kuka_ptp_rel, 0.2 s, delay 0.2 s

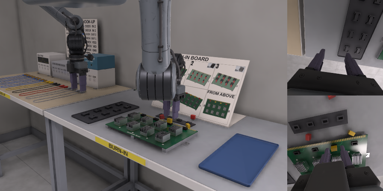R joints 1 2 -35 95 22 -94 13, 381 -60 62, 1 0 -100, 0 -100 0, 32. L joints 76 80 -122 126 -51 -27 -53, 240 371 123, 0 0 -100, 0 -100 0, 60. Torso joints 629. Base. Camera -408 -631 403, 71 65 -26, 68 -74 1

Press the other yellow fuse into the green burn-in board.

R: PTP_REL {A1 0.42, A2 0.40, A3 1.23, A4 0.01, A5 2.64, A6 -0.26, A7 3.38}
